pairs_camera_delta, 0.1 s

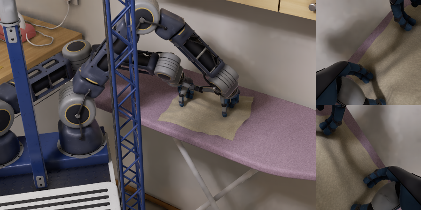R 238 15 1804, 3 82 56, 40 -53 75, 44, tips 12 11 104, 20 68 105, 6 68 105, -8 34 55. L 98 -20 1860, 4 83 56, -47 51 -72, 44, tips 12 -11 104, 20 -67 106, 5 -68 105, -8 -34 55. Camera 1906, -3 -83 -55

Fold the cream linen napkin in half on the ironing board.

R: position x=+0 y=+4 z=+2 rotation rx=-0.1 ry=+0.3 rz=+0.0 thumb thumb_x=+1 thumb_y=+1 thumb_z=+0 index index_x=+0 index_y=+0 index_z=+0 middle middle_x=+0 middle_y=+0 middle_z=+0 ring ring_x=+0 ring_y=+0 ring_z=+0 | L: position x=+0 y=+4 z=+3 rotation rx=+0.2 ry=-0.4 rz=+0.1 grip=-1 thumb thumb_x=+0 thumb_y=+0 thumb_z=+0 index index_x=+0 index_y=+0 index_z=+0 middle middle_x=+0 middle_y=+0 middle_z=+0 ring ring_x=+0 ring_y=+1 ring_z=+0
